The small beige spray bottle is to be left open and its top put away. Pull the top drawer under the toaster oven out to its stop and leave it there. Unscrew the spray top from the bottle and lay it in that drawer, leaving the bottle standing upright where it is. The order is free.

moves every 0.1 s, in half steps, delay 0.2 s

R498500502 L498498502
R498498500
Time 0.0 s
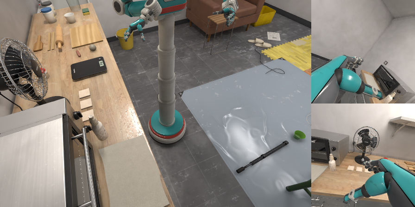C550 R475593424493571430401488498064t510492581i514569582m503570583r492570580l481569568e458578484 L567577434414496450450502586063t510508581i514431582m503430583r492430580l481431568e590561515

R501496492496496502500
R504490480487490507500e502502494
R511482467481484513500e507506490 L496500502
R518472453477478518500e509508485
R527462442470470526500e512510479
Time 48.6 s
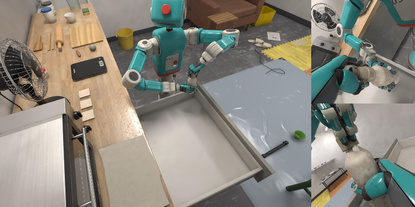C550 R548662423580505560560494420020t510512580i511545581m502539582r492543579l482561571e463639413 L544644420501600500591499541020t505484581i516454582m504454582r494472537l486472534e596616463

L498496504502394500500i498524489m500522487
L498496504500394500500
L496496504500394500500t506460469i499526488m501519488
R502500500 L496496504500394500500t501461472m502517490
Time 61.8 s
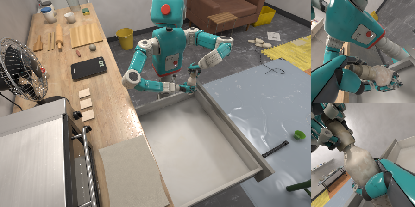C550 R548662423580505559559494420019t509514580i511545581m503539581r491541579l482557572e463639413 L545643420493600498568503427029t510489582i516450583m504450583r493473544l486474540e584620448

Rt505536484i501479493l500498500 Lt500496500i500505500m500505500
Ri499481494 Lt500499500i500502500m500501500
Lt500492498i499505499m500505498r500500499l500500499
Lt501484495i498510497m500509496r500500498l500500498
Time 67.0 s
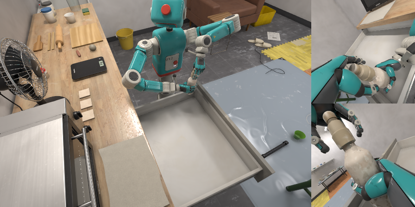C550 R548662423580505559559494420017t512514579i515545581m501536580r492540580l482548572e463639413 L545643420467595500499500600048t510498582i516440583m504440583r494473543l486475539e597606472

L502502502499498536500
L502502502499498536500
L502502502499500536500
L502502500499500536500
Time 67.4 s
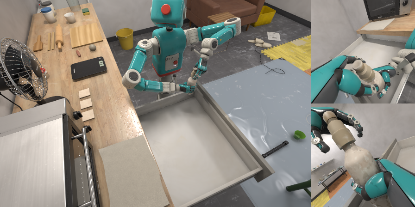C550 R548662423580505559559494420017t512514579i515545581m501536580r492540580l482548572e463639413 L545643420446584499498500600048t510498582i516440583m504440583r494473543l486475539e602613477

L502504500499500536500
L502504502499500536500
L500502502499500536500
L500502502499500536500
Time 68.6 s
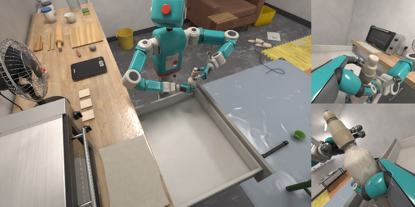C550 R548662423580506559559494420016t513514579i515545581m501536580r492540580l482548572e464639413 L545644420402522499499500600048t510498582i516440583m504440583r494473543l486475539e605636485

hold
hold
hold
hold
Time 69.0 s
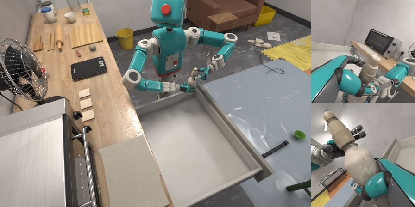C550 R548662423580505559559494420016t513514579i515545581m501536580r492540580l482548572e464639413 L545644420402518498498500600048t510498582i516440583m504440583r494473543l486475539e605638485

L496498502
hold
L496498502
hold
hold
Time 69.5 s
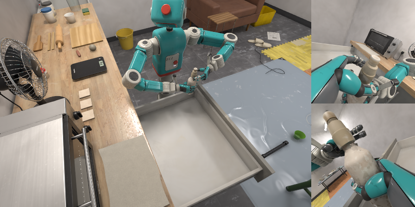C550 R548662423580505559559494420016t513514579i515545581m501536580r492540580l482548572e464639413 L545644419402518498498500600048t510498582i516440583m504440583r494473543l486475539e605638484

hold
L500498504t500493500i500505500m500505499
L500500506
Li500505500m500505500
Lt500495500i500505500m500505500
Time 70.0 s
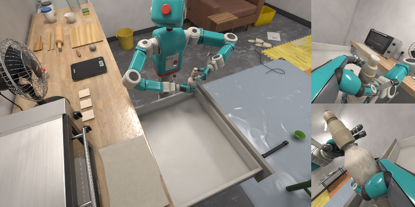C550 R548662423580505559559494420016t513514579i515545581m501536580r492540580l482548572e464639413 L545644420402518499499500600040t510493582i516444583m504444582r494473543l486475539e605638485

Lt500495500i500505500m500505500
Li500505500m500505500
Lt500496500i500505500m500505500
Lt500497500i500505500m500504500
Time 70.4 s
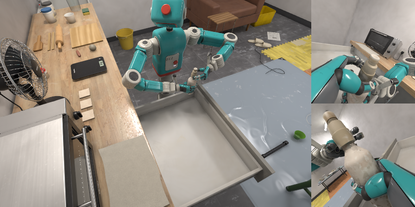C550 R548662423580505559559494420016t513514579i515545581m501536580r492540580l482548572e464639413 L545644420402518499499500600029t510488582i516449583m504449582r494473543l486475539e605638485

Lt500499500i500505500m500505500
Lt500501500i500505500m500499500
Lt500494499i500502499m500502499
L498498502t501485497i499504499m500505498r500500498l501499499
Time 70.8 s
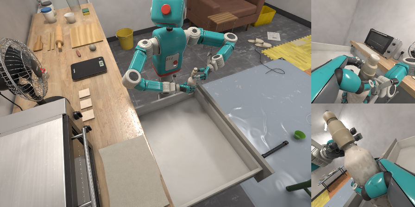C550 R548662423580505559559494420016t513514579i515545581m501536580r492540580l482548572e464639413 L545644420402518499499500600026t510488582i516453583m504452583r494473543l486475539e605638485

L498494502t502479494i499507498m500509497l501500498
L500490502t502482495
L500486502i499509498m500510497r500500498l500500498
L500484502
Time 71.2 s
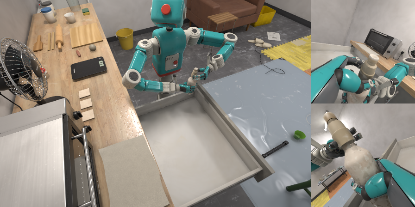C550 R548662423580505559559494420016t513514579i515545581m501536580r492540580l482548572e464639413 L545643420402518499499500600022t510485582i516453583m504452582r494473541l486474537e605637485

L500480502t501486497i499508498m499508498r500500498l500500498
L500478502t500489498i499506499m499506499l500500498
Lr500500498
Lt500488497m500506498
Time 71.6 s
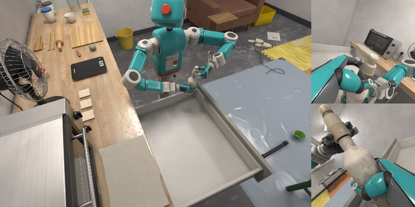C550 R548662423580506559559494420016t513514579i515545581m501536580r492540580l482548572e464639413 L545640420402518499499500600022t511485582i516454583m504453582r494473540l486474536e606635485

Ll500499499
hold
hold
L502470502
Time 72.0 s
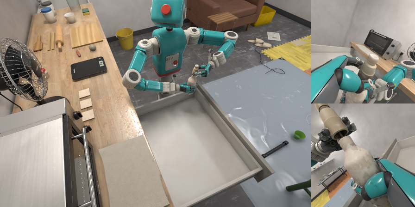C550 R548662423580505559559494420016t513514579i515545581m501536580r492540580l482548572e464639413 L545639420402518499499500600022t510486582i515454583m504453583r494473538l486473534e606635485

L504442502
L504426502
L504420502
L506416502
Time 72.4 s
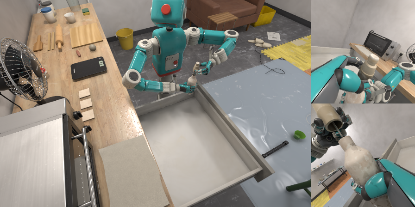C550 R548662423580505559559494420016t513514579i515545581m501536580r492540580l482548572e464639413 L546632420402518498498500600022t510485582i515454583m504453583r494473538l486473534e606631485

L506418502
L504432502
L502450504
L500472504
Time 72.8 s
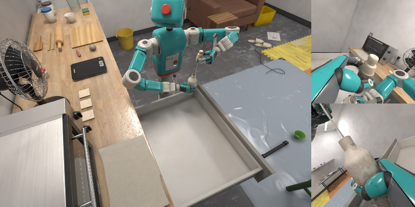C550 R548662423580505559559494420016t513514579i515545581m501536580r492540580l482548572e464639413 L548614420402518498498500600022t510485582i515454583m504453583r494473538l486473534e606624484

L498488502
hold
hold
hold
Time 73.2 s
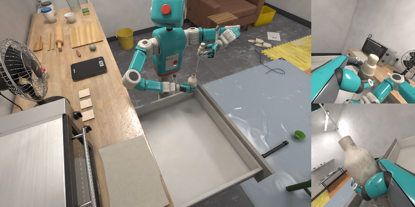C550 R548662423580505559559494420016t513514579i515545581m501536580r492540580l482548572e464639413 L548610420402518498498500600022t510485582i515454583m504453583r494473538l486473534e605623483

R492490479500510498500
R483482455498522498500e484486503 L498502502
R477476434498532498500e480482504 L496510498498502494500
R474474426498538496500e479484506 L495518492497504484500
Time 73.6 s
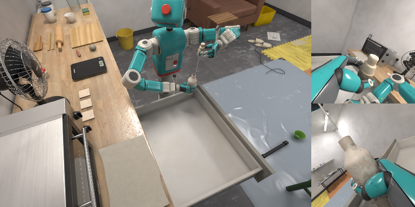C550 R547661418585505553553493416016t513514579i515545581m501536580r492540580l482548572e462638413 L548610420402518498498500600022t510485582i515454583m504453583r494473538l486473534e605623483

R474470420498540496500 L495528488496504476500
R474470420498540496500 L493534485494504473500
R474472420498540496500 L493536483494506471500
R474472420496540496500 L493536483494506469500
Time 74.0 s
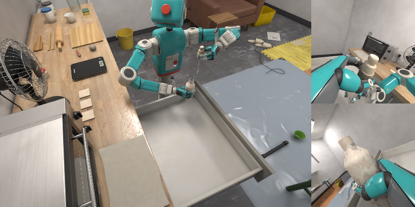C550 R542655400596503528528491404016t513514579i515545581m501536580r492540579l482548572e457634415 L548616417405533500501503600022t510485582i515454583m504453583r494473538l486473534e605623480

R472472422496538496500 L493538483492506469500
R470472425498538496500 L491538483492506469500
R465474431498540498500 L491538483494506469500
R461476435498540498500 L491536483494506469500
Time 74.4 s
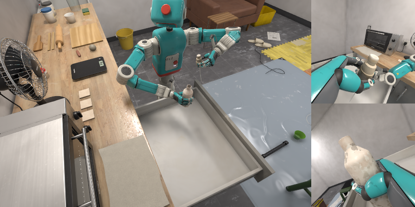C550 R536650383600500500500489401016t513514579i515544581m501536580r492540579l482548572e456632415 L547625413415552503507507600022t510485582i515454583m504453583r494473538l486473534e603622475

R455478438498540498500 L493538483494506469500e488492473
R453480440500540498500 L493538485494506469500e488490475
R448480446500540498500 L493538485492504469500e488488477
R444480449500540500500 L493538483492504469500e486492473
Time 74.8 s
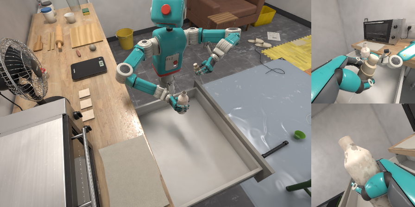C550 R527645368596499471471489405016t513514579i515544581m501536580r492539579l482548572e455630415 L546633409429570504514508599022t510485582i515454583m504453582r494473538l486473534e601621470

R439484453500540500500 L491538483494506469500
R437486457500540500500 L491538485494506471500
R435486461500540500500 L493538485494506471500
R435486463502540500500e500490500 L493538485494506469500
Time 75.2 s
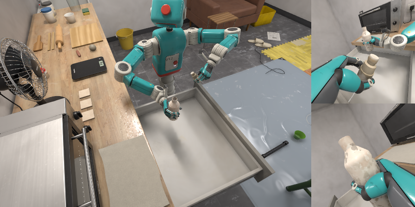C550 R514642356583498445445489417016t513514579i515544581m501536580r492539579l482548572e454629416 L545642405446584503519509598022t510485582i515454583m504453582r494473538l486473534e599619465

R434488467502540500500e506490496 L491538485492506469500
R432490473500540500500 L491538483492506469500
R431492479500540500500 L493538483494506469500
R431494483502540500500 L493540485494506469500
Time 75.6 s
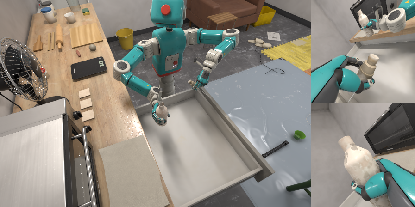C550 R502640349567499426426489434016t513514579i515544581m501535580r492539579l482548572e453627417 L544650401463593501525509596021t510485582i515454583m504453582r494473538l486473534e595618459

R431498491502540500500 L493540485492506471500
R430498497502538500500 L493540485492506471500
R430500503502538498500 L493540487494506469500
R427502506502540498500 L493540487494504469500
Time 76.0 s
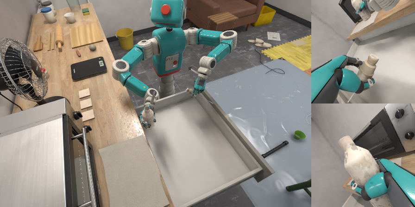C550 R486640345543500410410490457016t513514579i515544581m501535580r492539579l482548572e451627418 L543658397484599498531507595021t510485582i515454583m504453582r494473538l486473534e590618454

R427504510504540498500 L493540485494506469500e464504469
R429504514504540498500 L493542485494506471500e464506471
R427506516502540498500 L493552487494506473500
R427506516502540500500 L495564490494504475500
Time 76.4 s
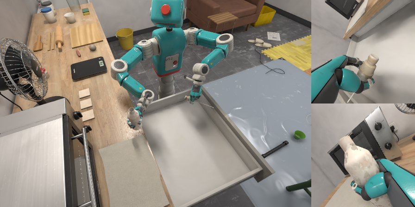C550 R470641345516502401402492484016t513514579i515544581m501535580r492539579l482548572e449628419 L542667393506600494536503593021t510485582i515454583m504453582r494473538l486473534e583619448

R427506516504540500500 L496570494495502482500
R427508514504538498500 L498570498497502490500
R427514504502536498500 L500568502
R426520492500534498500 L502566504
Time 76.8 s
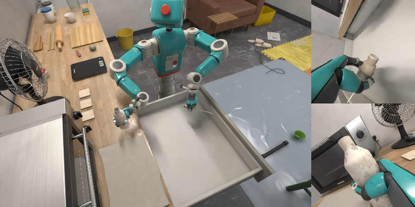C550 R451643348484505401402493516016t513514579i515544581m501535580r492539579l482548572e448629420 L541683390522597490539500592021t510484582i515455583m504453582r494473538l486473534e578627443

R433524483500528500500 L502562504
R441524479500522500500 L502554504
R459522485500516500500 L502538504
R475518492500510500500 L500524504
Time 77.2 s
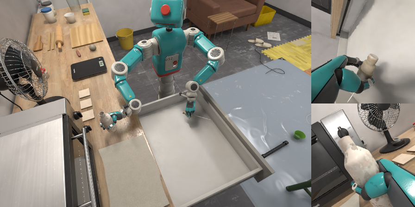C550 R437648345465505406406493535016t513514579i515544581m501535580r492539579l482548572e452632417 L541695390522597490540500592020t510484582i515455583m504453582r494473538l486473534e576637443

R488516499 L500518504
R494514502 L502516504
R498506504 L502510504
hold
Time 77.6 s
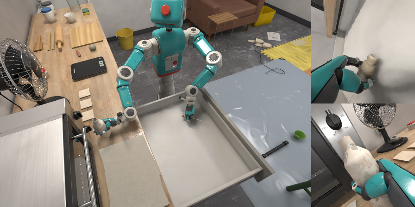C550 R431653342459505409409493540016t513514579i515544581m501535580r492539579l482548572e457636415 L541701390522597490540500592020t510484582i515455583m504453582r494473538l486473534e575640443

hold
hold
hold
hold
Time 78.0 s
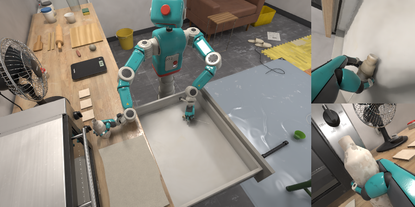C550 R431653342459505409409493540016t514514579i515544581m501535580r492539579l482548572e457636415 L541701390522597490540500592020t510484582i515455583m504453582r494473538l486473534e575641443

L502498504
L504498504
hold
hold
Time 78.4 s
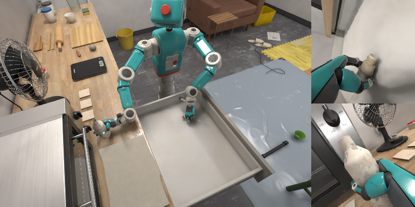C550 R431653342459505409409493540016t514514579i515544581m501535580r492539579l482548572e457636415 L541701390522597490540500592020t510484582i515455583m504453582r494473538l486473534e575641443

Rt502539478i498477491m502493498l501497500
hold
Rt501531486i498482494m501494498l500498500 Lt501492499i500504499m500504499
R502498506t499512498i500494499m500497499r500499500l500499500 Lt500497500i500501500m500501500
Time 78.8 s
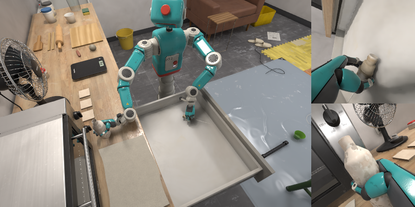C550 R431653342459505409409493540016t514514579i514544581m502536581r492539579l482548572e457636415 L541701390522597490540500592020t510484582i515455583m504453582r494473538l486473534e575641443

Rt500499500i500501500m499500499r500501500l500501500 Lt500501500i500499500m500499500
Rt500498500i499503500m499503499r500503500l500503500 Lt500503500i500497500m500497500
Rt499497499i500504500m499504499r500505500l500504500 Lt500505500i500495500m500495500
Rt497484502i499517502m497525501r499519501l498515498 Lt500510500i500489500m500491500r500500501l500501502
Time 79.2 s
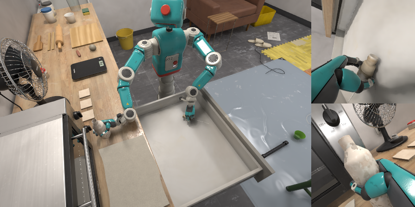C550 R431653342459505409409493540021t515511580i515547581m501537581r492540580l482549572e457636415 L541701390522597490540500592023t510486582i515454583m504452583r494473538l486473534e575641443

Rt495478500i499523501m500527502r499524501l499520495 Lt500508500i500491500m500493500r500500504
Rt495479498i498524497m501522502l500515496 Lt500505500l500501504
Rt496487495i498514495m501511500r501510499l501504498
Rt498495498m502504500r501505499l501499500 Lr499500502l500500503
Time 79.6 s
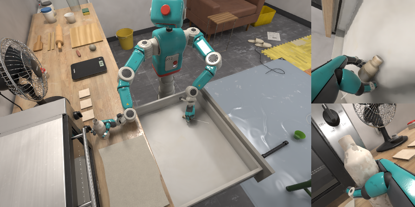C550 R431653342459505409409493540060t511494582i515567583m500560583r491560581l481566569e457636415 L541701390522597490540500592041t510494582i515444583m504444582r494473540l486474536e575641443

Rt500505502i500499501l500499501
Rt501508503i501495502m502501500 L502496504
Rt501508503i501494502 Lr500500501
R503496508t501508502i500494502m501499500
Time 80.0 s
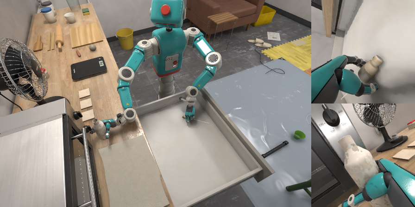C550 R431653342459505409409493540064t509488580i513573581m502567583r492568580l482568568e457636415 L541701390522597490540500592042t510495582i515443583m504443582r493473543l486474539e575641443

Rt501519503i500490503m500493500r500497501l500498501 L500494504
Rt501523502i500488502m500492500r500493500l500494503 L500472504
R503496508t500513502i500493502m500495500r500493500 L500446504
R510492521t499503500i500496500r500494500l500495502 L500422504
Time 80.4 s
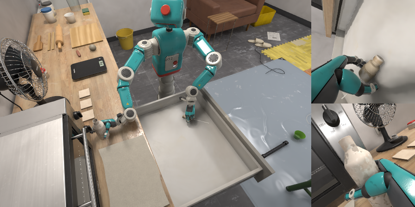C550 R431653343459505409409493540050t510503583i514564584m503562583r492565580l481565569e456636415 L541699390522597490540500592042t510495582i515443583m504443582r493473544l486474539e576639443

R519488538t499499500i500499500m500501500l501500500 L500406506
R526484556t499500500i500499500m500502500r500499500l501502499e464476519 L498398506
R531482567t500499500l501500500 L498396506
R529484568t500498500i500501500m500502500l500501499 L498394506
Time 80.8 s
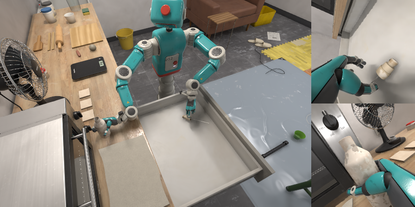C550 R434652347459505409409493540050t510501583i513563583m503560583r492559580l482563571e450633418 L541683390522597490540500592042t510495582i515443583m504443582r493473544l486474539e579627444

R525488562i500501500 L498394506
R518492550t500499500 L498398504
R511496535t501500500l499500500 L498406504
R507498519t500496499i500502500m500505500r500508500l499504498 L498424504
